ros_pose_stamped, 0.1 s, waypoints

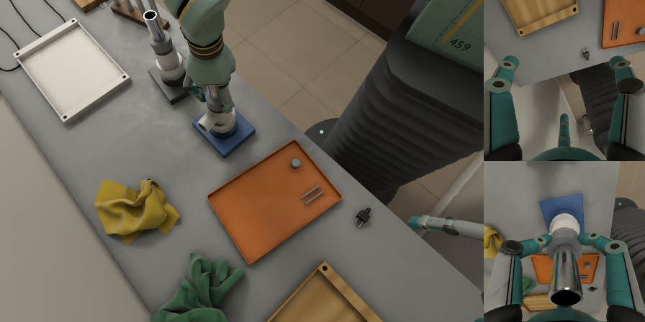R 426 -409 1016, -1 -1 -100, -63 78 0, 47, tips 0 -30 146, 28 16 146, -28 17 146. L 477 105 1120, 0 0 -100, 0 -100 0, 142, tips 0 82 147, 71 -41 147, -71 -41 147. Base. Camera 657 -152 1511, -26 -22 -94, -59 81 -3
right_pose: {position: {x: 0.4257, y: -0.4088, z: 1.0160}, orientation: {x: 0.333, y: -0.943, z: 0.003, w: 0.004}}
right_gripper: {position: 0.0471}
right_thumb: {thumb_x: 0.0000, thumb_y: -0.0303, thumb_z: 0.1461}
right_index: {index_x: 0.0276, index_y: 0.0157, index_z: 0.1457}
right_middle: {middle_x: -0.0281, middle_y: 0.0166, middle_z: 0.1460}
left_pose: {position: {x: 0.4768, y: 0.1048, z: 1.1205}, orientation: {x: -1.000, y: -0.001, z: 0.001, w: 0.001}}
left_gripper: {position: 0.1421}
left_thumb: {thumb_x: 0.0000, thumb_y: 0.0820, thumb_z: 0.1466}
left_index: {index_x: 0.0711, index_y: -0.0410, index_z: 0.1465}
left_middle: {middle_x: -0.0711, middle_y: -0.0410, middle_z: 0.1465}
base: {forward: 0.0000, left: 0.0000, turn_left: 0.000}

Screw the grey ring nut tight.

right_pose: {position: {x: 0.4259, y: -0.4084, z: 1.0160}, orientation: {x: 0.316, y: -0.949, z: 0.004, w: 0.004}}
right_gripper: {position: 0.0323}
right_thumb: {thumb_x: 0.0000, thumb_y: -0.0126, thumb_z: 0.1396}
right_index: {index_x: 0.0045, index_y: 0.0065, index_z: 0.1358}
right_middle: {middle_x: -0.0082, middle_y: 0.0023, middle_z: 0.1370}
left_pose: {position: {x: 0.4767, y: 0.1052, z: 1.1205}, orientation: {x: -1.000, y: 0.000, z: 0.000, w: 0.000}}
base: {forward: -0.0004, left: -0.0004, turn_left: 0.000}
